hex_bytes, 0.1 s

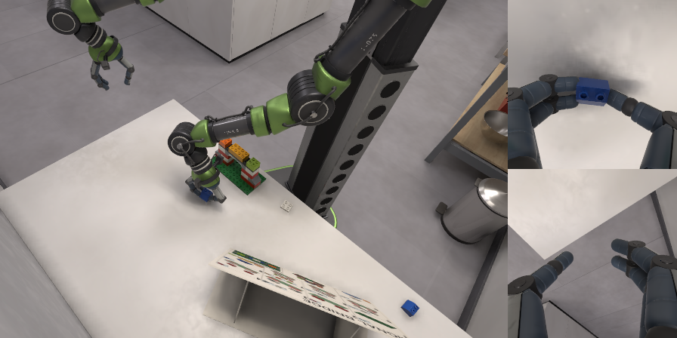R -371 666 812, 1 100 1, -94 1 -34, 46, tips 0 -33 146, 12 31 146, -12 31 146. L -59 852 519, 0 100 0, 83 0 -57, 26, tips 0 21 128, 12 -21 130, -12 -22 130. Base. Camera 1629, 9 80 60, 99 -11 0

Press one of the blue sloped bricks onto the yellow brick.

800800800800800800A1D80080080080080080080080080084A7F773C80E8028E6E9C800800800800800800800800800800800800
